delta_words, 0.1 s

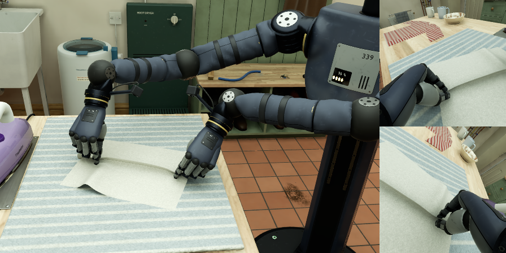R -215 581 866, 0 100 0, -21 0 -98, 0, tips 15 35 125, 18 49 125, 6 45 66, -10 42 58, -22 41 53. L 2 582 823, -48 87 9, 21 2 98, 0, tips 16 -38 125, 16 -53 126, 7 -44 67, -10 -42 60, -21 -40 54. Camera 597, 2 48 88, 100 -5 0

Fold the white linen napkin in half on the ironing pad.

R up 5t500510497i501492497m500500500r500500500l501499500 L up 4t499491497i501507498m500500500r500500499l500500500
